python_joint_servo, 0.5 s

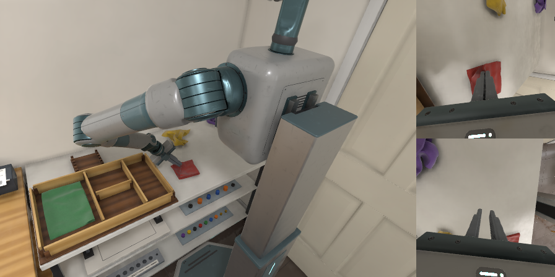R joints 59 45 -79 80 84 -81 -37, 579 -325 121, -22 13 -97, -91 33 26, 22. L joints 56 31 -108 86 105 -24 -154, 486 13 17, -7 -67 -74, -8 -74 67, 2. Torso joints 930. Base. Camera -319 550 855, 62 -56 -56, -60 -79 12
right.servo_j([1.029, 0.788, -1.386, 1.398, 1.469, -1.415, -0.643])
right.gripper.move(0.022)
left.servo_j([0.979, 0.535, -1.882, 1.502, 1.826, -0.416, -2.690])
left.gripper.move(0.002)
torso.move(0.930)
base.move(0.000, 0.000, 0.000)

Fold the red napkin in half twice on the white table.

left.servo_j([0.973, 0.538, -1.874, 1.496, 1.833, -0.423, -2.704])
left.gripper.move(0.000)
